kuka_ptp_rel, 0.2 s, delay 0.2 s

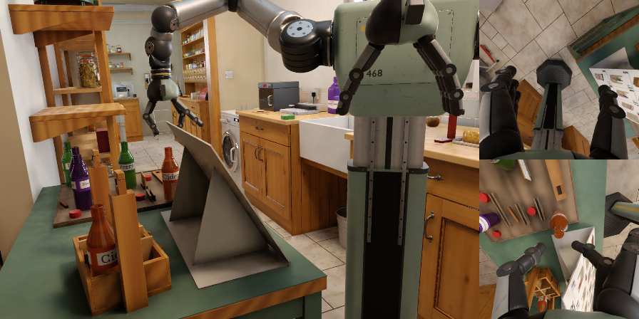R joints 47 142 -69 118 -65 25 -44, 122 -637 1082, 1 1 -100, -52 85 0, 41, tips 0 -30 145, 23 103 129, 0 28 146, -23 102 130. L joints 128 3 -105 90 -77 38 -94, 484 -41 1176, 0 0 -100, 0 -100 0, 126, tips 0 76 145, 23 -74 147, 0 -74 147, -23 -74 147. Torso joints 780. Base. Camera 1054 -96 1227, -92 -31 -23, -31 95 -5

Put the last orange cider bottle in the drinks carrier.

R: PTP_REL {A1 0.03, A2 -0.21, A3 -0.36, A4 -0.02, A5 0.28, A6 -0.28, A7 0.06}
R: GRIP(41.0)
L: PTP_REL {A1 0.00, A2 -0.05, A3 -0.01, A4 -0.05, A5 -0.01, A6 0.01, A7 -0.01}
